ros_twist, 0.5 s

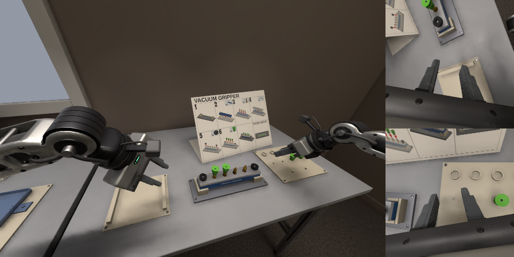R 500 -421 82, 56 24 -79, 38 -92 -1, 40. L 377 52 154, 29 -44 -85, -78 40 -48, 36. Base. Camera 130 -10 433, 86 -10 -50, -11 -99 0

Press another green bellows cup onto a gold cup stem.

right_twist: {linear: {x: 0.040, y: -0.173, z: -0.042}, angular: {x: 0.00, y: 0.00, z: -0.53}}
right_gripper: {position: 0.040}
left_twist: {linear: {x: 0.000, y: 0.000, z: 0.000}, angular: {x: 0.00, y: 0.00, z: 0.00}}
left_gripper: {position: 0.036}
cmd_vel: {linear: {x: 0.000, y: 0.000}, angular: {z: 0.000}}
